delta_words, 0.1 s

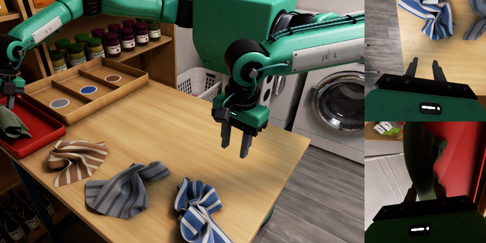R -593 476 722, -30 89 -34, 54 45 71, 42. L 117 410 472, 1 100 1, -73 0 69, 40. Base. Camera 551, 0 58 81, 100 1 0

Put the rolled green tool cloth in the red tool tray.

R down 5 tipaway 0 close 5 L right 0 tipaway 0 B500500500
